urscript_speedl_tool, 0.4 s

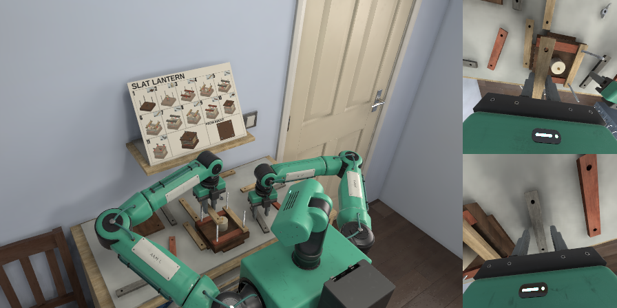R 166 1093 1113, 0 100 0, 94 0 34, 44. L -43 966 1007, 1 100 0, 84 0 54, 23. Base. Camera 1139, 2 58 82, 100 -4 0

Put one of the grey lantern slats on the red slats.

speedl(in_tool([0.000, 0.000, 0.000, 0.00, 0.00, 0.00]), a=5) # right
rq_move(153) # right
speedl(in_tool([-0.001, -0.006, 0.023, 0.01, 0.01, -0.03]), a=5) # left
rq_move(255) # left
set_base([0.000, 0.000, 0.000])
